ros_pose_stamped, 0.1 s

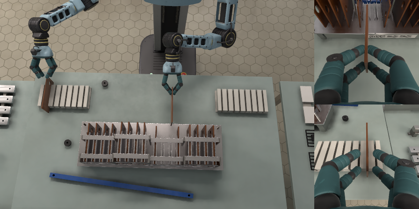R 479 -582 115, 82 0 -58, 0 -100 0, 21, tips 19 -18 131, 19 19 131, -19 19 131, -19 -18 131. L 546 6 126, 82 3 -58, 2 -100 -2, 0, tips 19 6 130, 19 -8 130, -19 -7 130, -19 7 130. Base. Camera 973 -41 1243, -31 -2 -95, -3 100 -1
right_pose: {position: {x: 0.4788, y: -0.5819, z: 0.1154}, orientation: {x: -0.888, y: 0.000, z: -0.460, w: 0.002}}
right_gripper: {position: 0.0211}
right_thumb: {thumb_x: 0.0187, thumb_y: -0.0183, thumb_z: 0.1312}
right_index: {index_x: 0.0186, index_y: 0.0190, index_z: 0.1306}
right_middle: {middle_x: -0.0186, middle_y: 0.0188, middle_z: 0.1308}
right_ring: {ring_x: -0.0186, ring_y: -0.0184, ring_z: 0.1309}
left_pose: {position: {x: 0.5458, y: 0.0062, z: 0.1260}, orientation: {x: -0.888, y: -0.001, z: -0.460, w: 0.014}}
left_gripper: {position: 0.0000}
left_thumb: {thumb_x: 0.0185, thumb_y: 0.0063, thumb_z: 0.1297}
left_index: {index_x: 0.0186, index_y: -0.0079, index_z: 0.1304}
left_middle: {middle_x: -0.0186, middle_y: -0.0070, middle_z: 0.1303}
left_ring: {ring_x: -0.0186, ring_y: 0.0073, ring_z: 0.1302}
base: {forward: 0.0000, left: 0.0000, turn_left: 0.000}

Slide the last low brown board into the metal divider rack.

right_pose: {position: {x: 0.4788, y: -0.5821, z: 0.1102}, orientation: {x: -0.888, y: 0.002, z: -0.459, w: -0.003}}
right_gripper: {position: 0.0158}
right_thumb: {thumb_x: 0.0187, thumb_y: -0.0143, thumb_z: 0.1312}
right_index: {index_x: 0.0186, index_y: 0.0150, index_z: 0.1306}
right_middle: {middle_x: -0.0186, middle_y: 0.0148, middle_z: 0.1308}
right_ring: {ring_x: -0.0186, ring_y: -0.0144, ring_z: 0.1309}
left_pose: {position: {x: 0.5518, y: 0.0043, z: 0.1224}, orientation: {x: -0.887, y: -0.001, z: -0.461, w: 0.014}}
left_thumb: {thumb_x: 0.0185, thumb_y: -0.0157, thumb_z: 0.1167}
left_index: {index_x: 0.0186, index_y: 0.0277, index_z: 0.1032}
left_middle: {middle_x: -0.0186, middle_y: 0.0274, middle_z: 0.1037}
left_ring: {ring_x: -0.0186, ring_y: -0.0276, ring_z: 0.1043}
base: {forward: 0.0000, left: -0.0001, turn_left: 0.000}
